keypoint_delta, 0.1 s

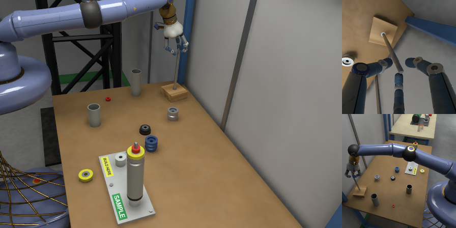R 83 540 1271, 33 93 17, 84 -37 40, 29, tips 0 -23 147, 20 11 147, -19 11 146. Base. Camera 791, 5 58 81, 100 -9 0

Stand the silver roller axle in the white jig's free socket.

R500525500497501499504498502t500500500i500500500m500500500 B500500500
